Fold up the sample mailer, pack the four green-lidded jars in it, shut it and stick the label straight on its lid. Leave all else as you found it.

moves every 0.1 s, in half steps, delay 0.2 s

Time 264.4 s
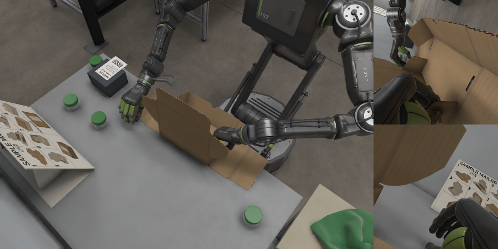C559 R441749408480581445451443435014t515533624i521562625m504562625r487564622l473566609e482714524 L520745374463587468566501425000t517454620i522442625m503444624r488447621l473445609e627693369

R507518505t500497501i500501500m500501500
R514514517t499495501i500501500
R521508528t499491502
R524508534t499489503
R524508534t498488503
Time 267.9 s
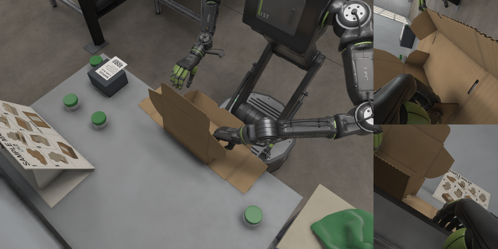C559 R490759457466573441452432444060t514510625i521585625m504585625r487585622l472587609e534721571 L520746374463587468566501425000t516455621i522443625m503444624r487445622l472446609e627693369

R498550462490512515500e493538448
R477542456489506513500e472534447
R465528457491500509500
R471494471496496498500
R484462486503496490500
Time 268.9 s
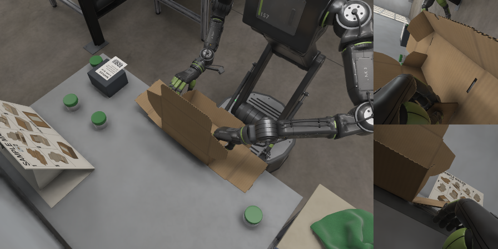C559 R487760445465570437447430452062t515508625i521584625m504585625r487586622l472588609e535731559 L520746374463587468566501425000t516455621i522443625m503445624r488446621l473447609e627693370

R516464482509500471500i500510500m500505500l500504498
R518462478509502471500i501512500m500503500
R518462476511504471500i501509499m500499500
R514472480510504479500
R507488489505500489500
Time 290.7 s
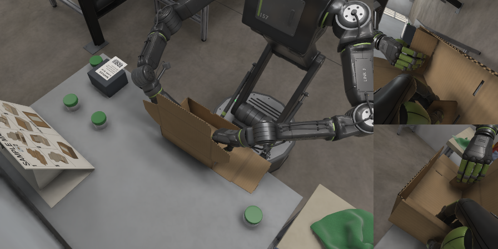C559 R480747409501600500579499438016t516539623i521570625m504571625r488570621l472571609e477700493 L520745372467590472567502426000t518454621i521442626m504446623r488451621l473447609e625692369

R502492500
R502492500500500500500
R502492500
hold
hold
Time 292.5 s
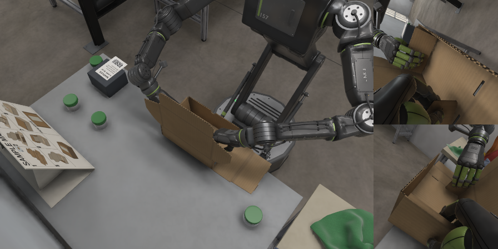C559 R480745409510599493579488439015t516541622i521571625m505571625r487570622l472571609e477702495 L520745372467590472567502426000t518455621i523441626m505447624r488451620l473447609e625692369

R500494500493502493500
Lt498473484i500526487
hold
R502496500498500498500
Li499525488
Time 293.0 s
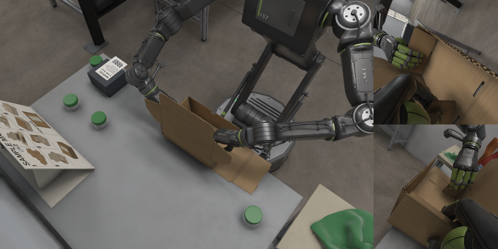C559 R479745409515598489578482440015t516542622i521571625m505571625r488571622l472571609e477703496 L520745372467590472567502426000t517454621i520441626m505446624r488452620l473447609e625692369

R502494500
R502494500498502498500t504529484i499479493m500491496l501499500
hold
hold
R504498498502502504500t503523489i500484495m500493497 L500494502t498485493i500514495m500503499
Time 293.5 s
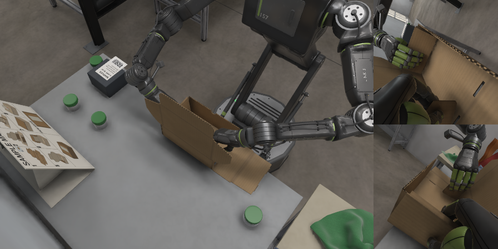C559 R480745409515598489578481440015t516542622i520571625m505571625r488571622l473571609e478703496 L520745372467590472567502426000t517454621i520441626m505446624r488452620l473447609e625692369

R506500495507502509500t502516493i500488497m499495498r500493498 L500488502t501500500i500501500m500501500
R508502495507502513500t501512496i500490498m499496499r500494498 L500484504t500502500i500498500m500498500r500498500l500498500
R508502497509502513500t501510496i499492498m500498499e495488490 L503478506t500500499i500499500m500499500r500499500l500499500
R508504497509500513500t502510497r500495498l500501500e497486486 L510450519t499501500i500498500m500497500r500497500l500497500e509474491
R506504497509500511500t502510497i500495499m500499500r500497499 L516424535t500499500i500499500m500499500
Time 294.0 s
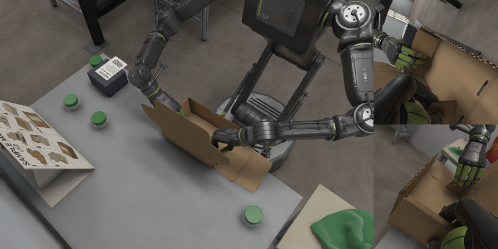C559 R480746408506600496579492439017t515538623i521570625m504571624r487570622l473570609e477701494 L520742373467590472567501426001t517458622i519439626m504445624r488450620l473446609e625691369

R504504500507500507500t502509497i500496499m500501500r500498500 L508436537506492497500t499516501i500488499m500486500r500480501l499486501
R502506502t501509497r500499500 L495466531511482493500t499512502i501495500m500492501r499487501l499489501
R502508504i500496499m500501500 L483486526515476492500t498522502i501486500m500483501r500479501l499483500
R500510504t501508497 L478496524517472490500t499509502i501498500m500494501r500493501l501492500
R500512504 L478500524517470490500t499516501i501489500m500486500r500485500l500487500
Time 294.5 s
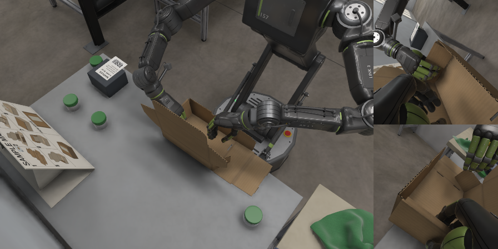C559 R481747408501600500579499439019t516537624i520570625m504572624r487569621l473571609e477700492 L521730381474593475575503434025t516472624i520430626m504433625r488433621l472432610e625685367

R502514504i500496500 L478500524517470490500t500503500i501499500m500498500r500497500l501496500
R502514504t500507498 L478500524517472490500t500510500i500490500m500490500r500490500l500489500
R502516504 L478500522517472490500t500503500i500497500m500498500r500498500l500496500
R502516504 L478502522517470490500t500509500i500492500m500491500r500492500l500491499
R502516504 L480502522517470490500t500504500i500497500m500496500r500496500l500497499
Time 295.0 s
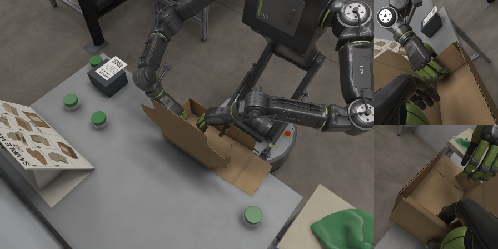C559 R481747408501600499579499439019t516537623i521571625m504572624r487569621l473571609e477700492 L515730388489598485591504459052t515486625i521419626m504420625r488419622l472417610e616687368

L480500522517472490500t500507500i500494500m500493500r500493500l500494499
L480506522515472492500t500505500i500495500r500495500
L484530518512480495500t500505500i500495500m500496500r500495500l501498500
L487558513508488495500t500504500i500496500m500496500r500496500l501499500e483524512
L491580509e490532515
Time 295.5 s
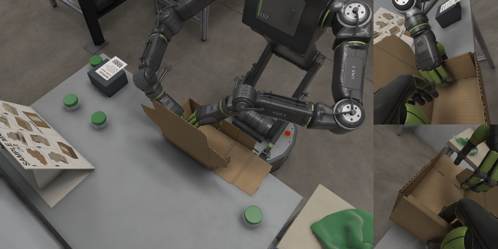C559 R481748408501600499579499439019t516537623i521571625m504572624r487569621l473571609e477700492 L510734394500600499599500483067t515494625i521412626m504412625r488411622l472410609e608690370

L495590507500498500500l499498499e494540519
L498570504l499498499
L500542502
L502528500
L504532502i500500499
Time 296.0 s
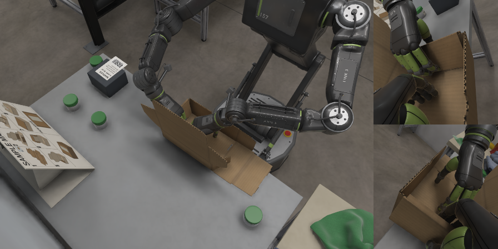C559 R481748408501600499579499439020t516537623i521571625m504572624r487569621l473571609e477700492 L508752395500600500599500486072t515497625i521409626m504410625r488409622l472408608e606697374

L506534501
hold
R500510502502500500500 Lt501497500m499495501
Lt501496500i500498500
Rt501511496i500494498m500499500 Lt501495500m499494501
Rt503523490i500488497m500495499r501497499l500499500 Lt501495501m500493502
R500508502502502500500t505535481i500481494m500492498r501495499l500498500 Lt501495501
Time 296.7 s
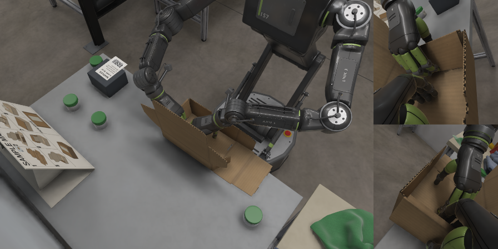C559 R481748408501600499579499438020t515537623i520571625m504572624r487569621l473571609e477700492 L507753395499600500599500486073t514500624i521410625m504412624r488409622l472407608e605698374

Lt501495501i500498500m500493502
R504504500i500481494m500493498 Lt501494501
Rt505531483r500495499 Lt501493501m499491502
R506502497500502500500 Li500501500m499490502
R504500500500502498500 Lt502492501
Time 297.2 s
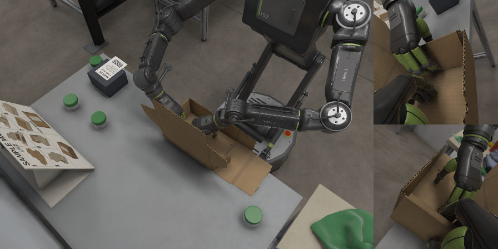C559 R481749408500600500578499438013t516541622i521569624m504569624r488568621l473569609e477701492 L507753395499600499599500486075t515500624i521408625m504412625r488409622l472407608e605698374

R504496500 Lm499489502
R504494500500500498500 Lt502491501
R504492498498500496500 Lm499488502
R504490498 Lt502490501m499487502
R504486500498500496500
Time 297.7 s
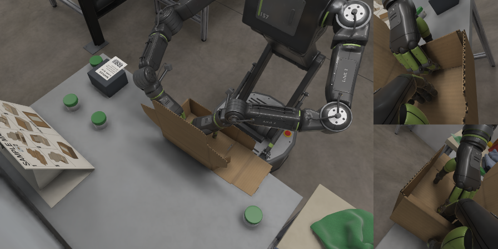C559 R481748408502600499577498437013t515540622i521568624m504569624r487568621l473569609e477701493 L507752395499600500599500486074t515499624i521409625m504412625r488409622l472407608e605698374

R504484498 Lt502490501m499486502
R504482498498500496500
R504480498496498496500t505533482i499481494m500492498r501494498l500498500 Lt502489501m499486501
R504478498496498496500 Lm498485501
Ri499480494
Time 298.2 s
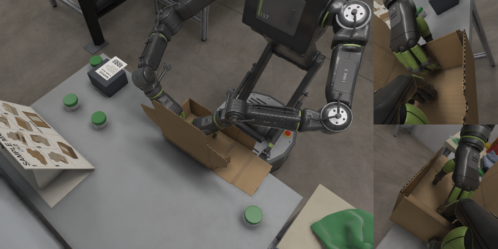C559 R481748408503600498578496437013t515540623i521568624m504569624r487568621l473569609e477701493 L507752395499600500599501486074t515499624i521409625m505411625r488409622l472407608e606698374

Rt506534481m501492497 Lm498485501
Rr500495499 Lt501488500
Ri499481493
Lt501488501
Lm498488502
hold
Lt501487501m499489502
hold
R504478498496500496500 Lm499490501
R504476498495500494500 Lt500493500i500502500m500497500
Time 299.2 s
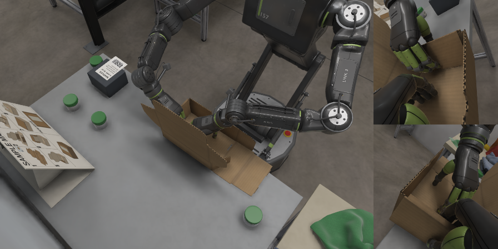C559 R481748408504600498578496437013t515540623i520568625m504568625r487568621l473567609e477701493 L507752395499600500599501486075t516498625i521409625m504407626r488409622l472407608e606698374

R502474496493500495500 Lt500491501i500505501m500501500
R502474496493500495500t505535479 L508536501t500487500i500506501m500503500
R502474496 Lt500488501i500504501
R502472498495502494500 Lt500488500i500502500
R502472498493502495500 Lt500490500
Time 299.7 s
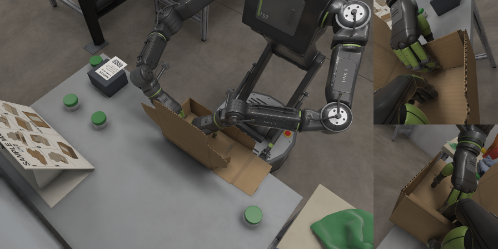C559 R481747408507600496578492437012t515541623i520568625m504568625r487568621l473567609e477701494 L507752395498600500599502486075t516500624i521412625m504410625r488409622l472407608e606698374

R500474498493500495500t506537479i500480493m500491497l500498500 Lt500491500i500501500
Lt500492501i500500501
Lt500493501i500499501
Lt500494501m500500501
hold
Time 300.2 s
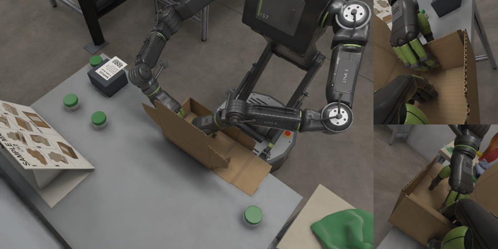C559 R481745408510599493577488438012t515540624i521567625m504567625r487567621l473567609e477702495 L507752395497600501599503486074t516500624i521412625m504410625r488409622l472407608e606698374

Lt500495500i500498500
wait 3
R500484500500500502500
R498486500 Lt499496501
R496486502502500502500t505538478i499480493m500491497r500495499l500498500
R496488502502502504500
R494490505502502504500
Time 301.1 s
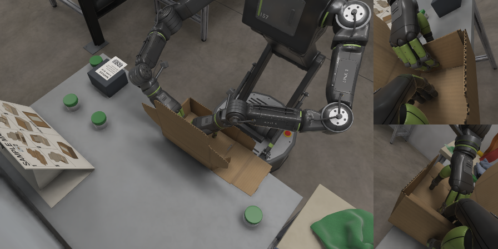C559 R480745408509599494578490438011t515541624i521567625m504567625r487567621l473566609e477701494 L507752395497600501599503486074t515500624i521412625m504410625r488409622l472407608e606698374

R494490505502502504500
R492492505502500504500t505537478m500490496l500497499 Li500498500
R492492505502500504500
R491494507502502504500
R491494507502502504500
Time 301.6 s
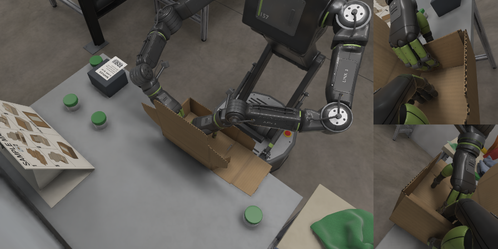C559 R480746409505600496578494438010t516543623i521568625m504568625r487567622l472566609e477701494 L507752395498600500599502486074t515500624i521412625m504410625r488409622l472407608e606698374

hold
R490492505
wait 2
R489492507
R487492509
R487492509
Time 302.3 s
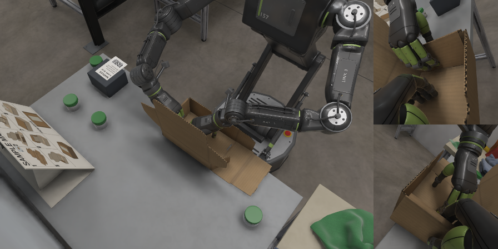C559 R480746409504600497579495438009t516544623i521568625m504568625r487567622l472566609e477701494 L507752395499600500599501486074t515499624i521411625m504409625r488409622l472407608e605698374

R487494509
R485494510502504502500 Lt500497500
R483494512 Li500501500
R483494512
R485494512
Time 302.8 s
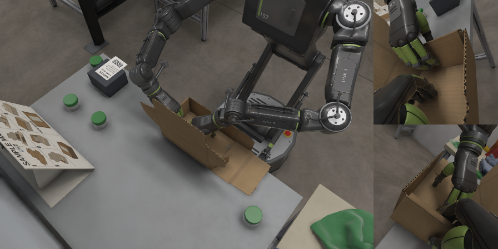C559 R479746410504600497578495438009t516544623i521568625m504568625r487568622l472566609e476700495 L506752396499600500599501486074t516496624i521409625m505406625r488409622l472407608e605698374

R485494512
hold
Lt499501500
Li500500501
hold
hold
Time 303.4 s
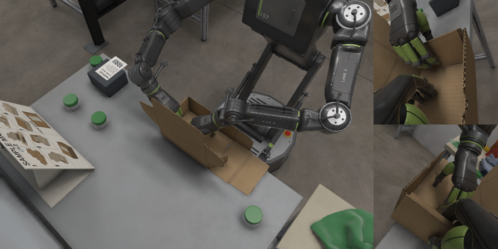C559 R478746411504600497578495438009t516545623i521569625m504569625r487568622l472566609e476700495 L506752396499600500599501485073t516495624i521410625m505405625r488409622l472407608e605698375

R493496507
R494498505500502500500
R496500504
R500502504 L516530496t499499501i499505500r500503500l500503501
R502502502502500500500 L518494496500498500500t499492501i499508500m499507501
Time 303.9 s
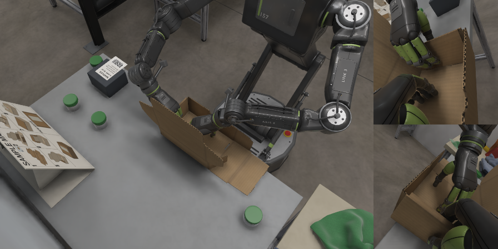C559 R478746411504600497578495438009t516544623i521569625m504568625r487568622l472566609e476701495 L506752396499600500599501485072t516494624i521409626m505406625r488409622l472407608e605698374

R504502502 L522454498500494504500t500483500i499513499m499509500r500507500l500506501
L522416502501490512500t501470495i500518498m500512499r500505500
L526402503500488518500t502466491i500520496m500514498r500507500l500506500
R503504506 L525406507500486520500t499510500i501497500m500505500l500504500
L518420514502484520500t499521504
